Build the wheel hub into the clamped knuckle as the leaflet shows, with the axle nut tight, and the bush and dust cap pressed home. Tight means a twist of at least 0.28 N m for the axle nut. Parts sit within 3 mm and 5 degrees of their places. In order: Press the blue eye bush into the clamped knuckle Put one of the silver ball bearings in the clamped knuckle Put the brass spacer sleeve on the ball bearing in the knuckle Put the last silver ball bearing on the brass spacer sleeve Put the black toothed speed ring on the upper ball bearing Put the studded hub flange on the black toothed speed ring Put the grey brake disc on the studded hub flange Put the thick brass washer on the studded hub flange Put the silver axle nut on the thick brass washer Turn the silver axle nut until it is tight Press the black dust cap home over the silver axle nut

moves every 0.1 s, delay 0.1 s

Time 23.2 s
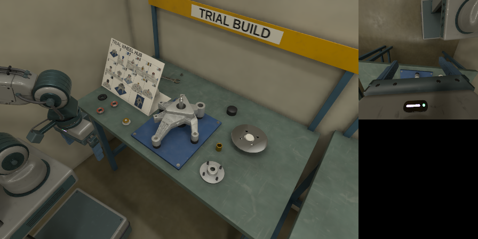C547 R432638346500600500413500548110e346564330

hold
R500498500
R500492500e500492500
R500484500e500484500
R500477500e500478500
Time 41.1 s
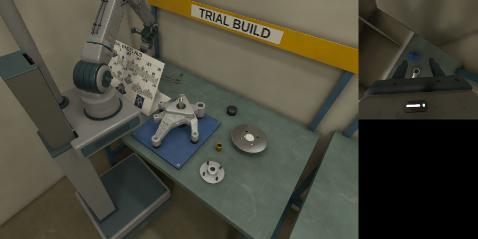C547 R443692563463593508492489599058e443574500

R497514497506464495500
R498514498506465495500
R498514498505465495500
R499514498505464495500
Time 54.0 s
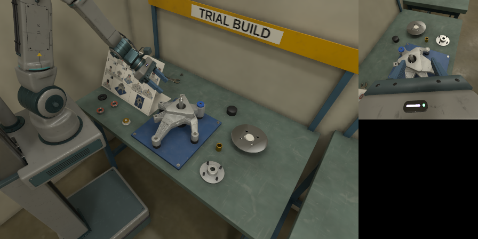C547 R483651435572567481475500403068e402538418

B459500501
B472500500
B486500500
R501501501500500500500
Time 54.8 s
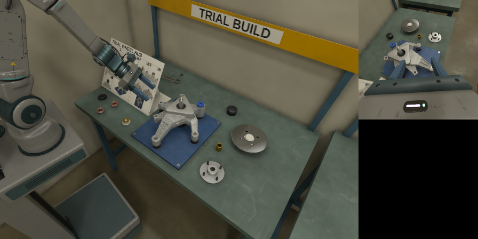C547 R474651427572567481475500403068e392538410

hold
R496506510499497499500
R491513521498494499500
R485521534496491498500
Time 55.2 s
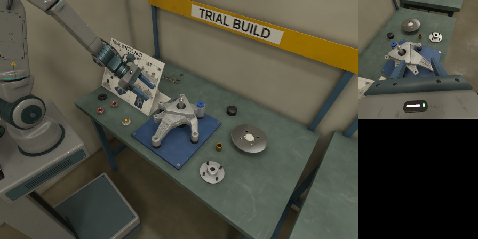C547 R472654431573566483479499402068e393539413

R481526541496489498500
R476529544496487498500
R473530543497486498500
R470531541498486498500
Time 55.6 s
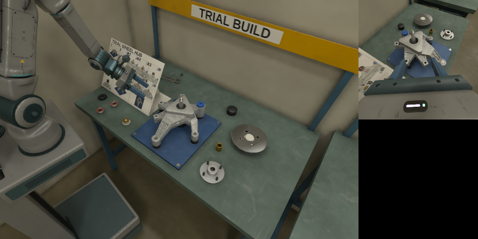C547 R462666450578563494498493400068e394546427

R468531539499487498500
R466532536499487499500
R464532534500486500500
R462533532501486501500
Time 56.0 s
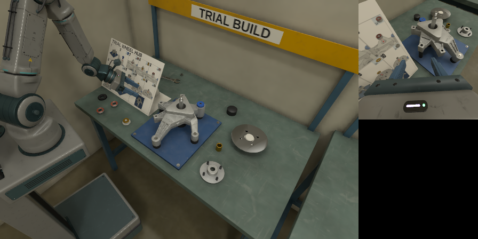C547 R450678463578562506514492401068e392556441

R460533529501486502500
R458533526501487502500
R456533523501487502500
R454533520502487503500
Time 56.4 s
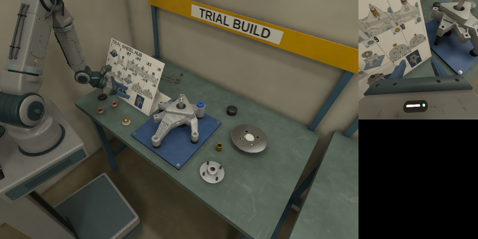C547 R433691474574563521533494406068e388566453

R453533517502487504500
R454532513501488505500e484526521
R456530510501489505500
R465524506501492504500
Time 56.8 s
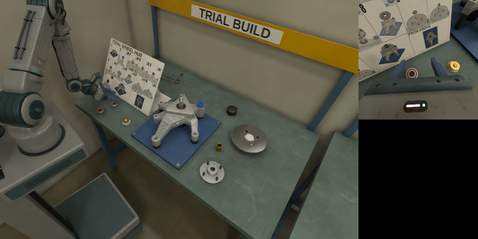C547 R414705480566567535548498412068e381577462

R476516504501494503500
R488508502
hold
R500500500
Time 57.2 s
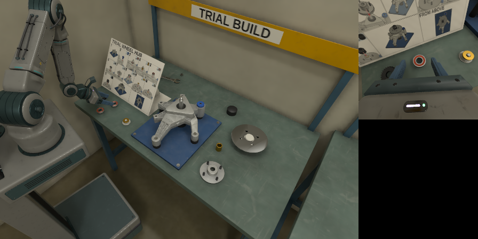C547 R408709481562568539553500415068e380581464

hold
R501501500
R505507502
R510514504
R511516505
R510514505
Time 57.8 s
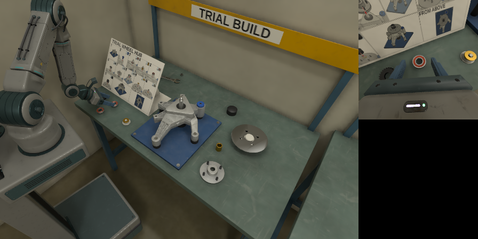C547 R411713483562568538553500415068e382586466

R506510503
R504507502
hold
hold
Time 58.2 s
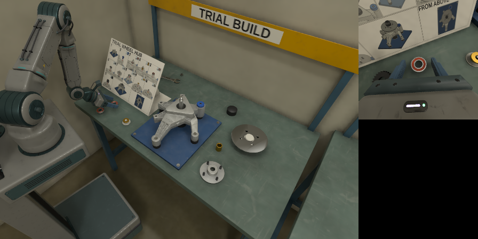C547 R413717484562568538553500415068e383589467

hold
R500500499500500500460
R500500500500500500460
R500500500500500500460
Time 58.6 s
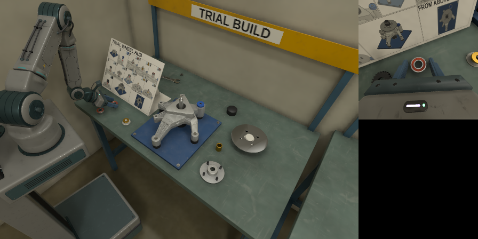C547 R413717484562568539553500415043e383589467

R501500500500500500490
R501494500500500500490
R501483499500500500490
R507473497500502500500
R518469492500505500500
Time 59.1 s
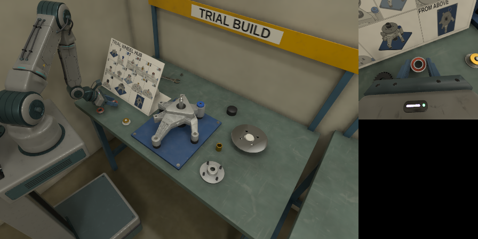C547 R413712484562568538553500415043e384583464

R532470487500509500500
R541473482500511500500
R545475480500513500500
R547475480500513500500
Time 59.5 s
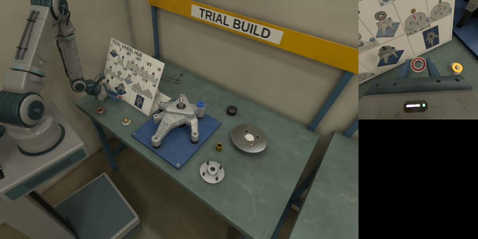C547 R426701478566568530542500409043e391571456

R547475480500513500500
R547475479500513499500
R546475480500513499500e509481479
R546475480500513500500e508482479
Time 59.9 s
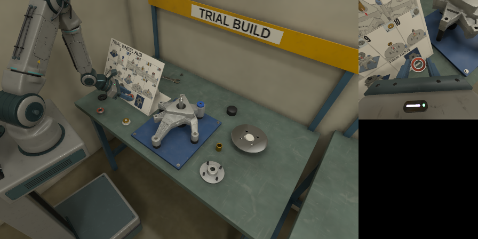C547 R445691469571568518524500403043e397562447

R546475480500513500500e508484479
R547475479500513500500e508486481
R546475480500513500500e507489483
R545475480500513499500
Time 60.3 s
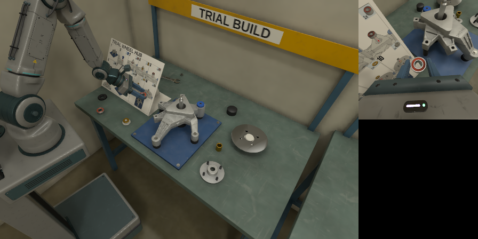C547 R466679460573569503504500400043e400556439

R545475480500513499500
R546475480500513500500
R545476480500513500500
R542477481500512500500
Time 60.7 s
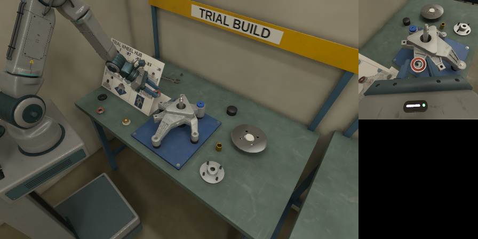C547 R483670453572568491488500401043e403554434

R535481484500510500500
R526485489500507499500
R515491493499504499500
R506496497
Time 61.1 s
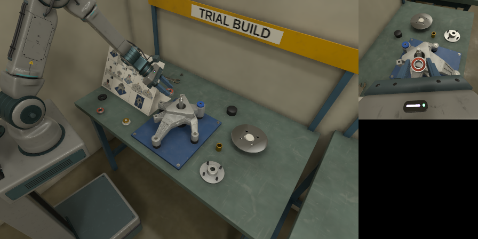C547 R496664447571568482475500403043e407554431

hold
hold
R512499498
R524500495
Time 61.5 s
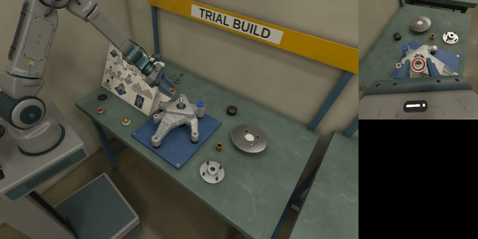C547 R499663446571568481475499403043e408554431

R530502492
R526505493501500500500
R516509496
R506514498
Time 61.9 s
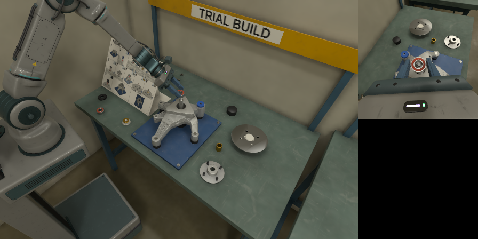C547 R508665443571568481474500403043e414558431

R501517500
R499519501
R500522500
R500525500
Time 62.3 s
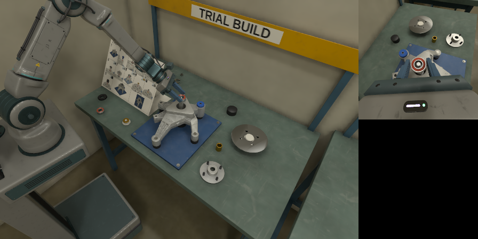C547 R508673443571568482475500403043e417563436

R500525500
R500521500
R500512500
hold
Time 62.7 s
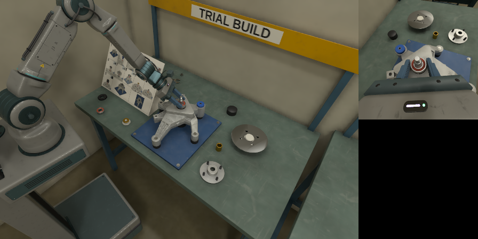C547 R508681443571568481475500403043e419568440

hold
hold
R500500500500500500525
hold
R500500500
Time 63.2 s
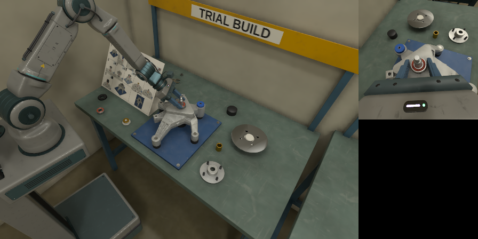C547 R508681444571568482475500403068e419568440

hold
R499493500
R497482501
R497468502500500500485
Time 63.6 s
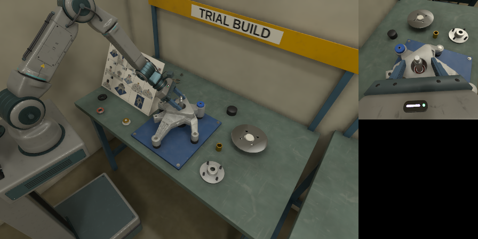C547 R508680444571568482475500403068e418566438

R501457502
R515460503500495501500
R536474504500488501500
R551490500499483502500
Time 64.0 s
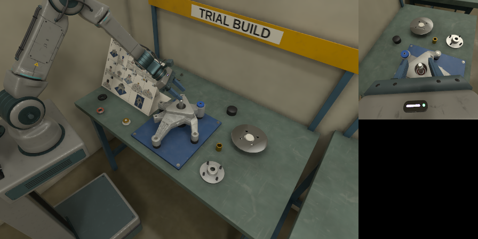C547 R511665445571569485479500402053e417558430

R555498493499483502500
R553499485500483502500
R549500476500482502500e535510470
R543502470500482502500e540506450
